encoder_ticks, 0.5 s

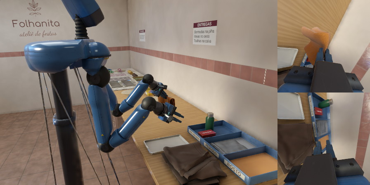R joints 22 -4 144 26 -87 -109, 490 -281 277, 84 12 -53, 53 7 85, 18. L joints -25 20 121 -32 -103 117, 581 107 281, 68 25 -69, 65 24 72, 9. Torso joints 675. Base. Camera -9 -1173 720, 28 92 -28, 95 -30 -4
2302,2002,3692,2340,1059,810,18,1764,2277,3425,1688,877,3381,9,675,0,0,2048

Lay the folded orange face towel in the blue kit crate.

2303,2003,3692,2338,1059,808,18,1762,2279,3425,1686,873,3377,5,675,20,-29,1966
